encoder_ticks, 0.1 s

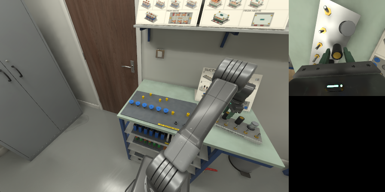R joints 26 54 58 0 69 -129, 601 -339 950, -1 0 -100, 97 23 -1, 44. Torso joints 480. Base. Camera -88 29 1533, 73 28 -63, 36 -93 0
2345,2662,2704,2048,2829,576,44,480,0,0,2048

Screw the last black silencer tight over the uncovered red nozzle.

2345,2659,2710,2049,2819,525,44,480,0,0,2048
